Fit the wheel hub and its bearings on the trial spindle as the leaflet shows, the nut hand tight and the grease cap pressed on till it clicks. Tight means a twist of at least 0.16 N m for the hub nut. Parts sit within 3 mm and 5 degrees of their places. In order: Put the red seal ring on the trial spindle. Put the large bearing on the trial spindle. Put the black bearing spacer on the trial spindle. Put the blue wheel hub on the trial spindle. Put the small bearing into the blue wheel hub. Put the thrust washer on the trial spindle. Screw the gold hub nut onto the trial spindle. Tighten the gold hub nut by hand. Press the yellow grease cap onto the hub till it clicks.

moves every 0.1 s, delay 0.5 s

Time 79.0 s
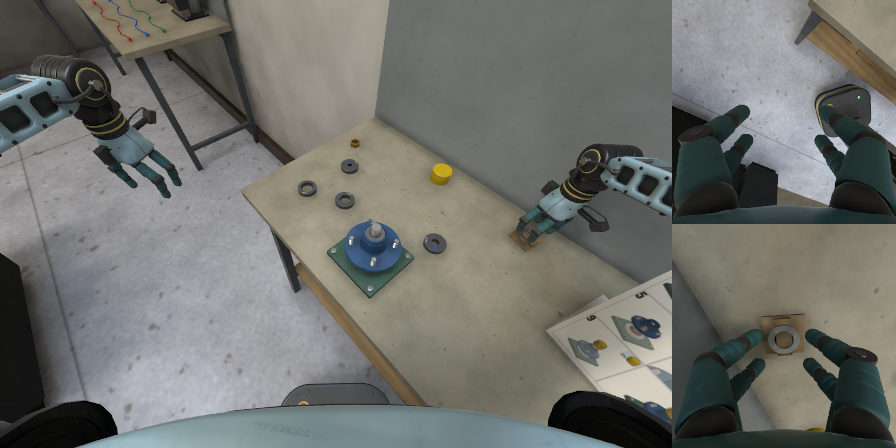C555 R626642347500600500409500458042t519471631i519529631m481530631r481471631e614557277 L398608352500600500595500469071t519544631i519457631m481456631r481544631e387546276

Rt500505500i500494500m500494500r500505500
Rt500501500i500497499m500497499r500502500
Rt500504498i500492497m500493497r500507498
Rt500507497i500487495m500488495r500512496
Rt500509497i500486495m500486495r500514495
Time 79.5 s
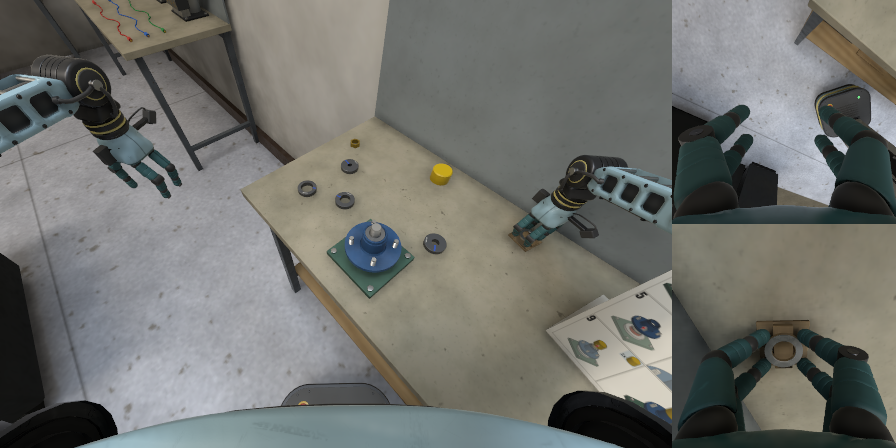C555 R626648347500600499411499454026t519479631i519521631m481522631r481478631e612561279 L398608352500600500595500469071t519544631i519457631m481456631r481544631e387546276

hold
R499498499m500488496
R499494499
R498489498
R493480498
R485473496
R471467495
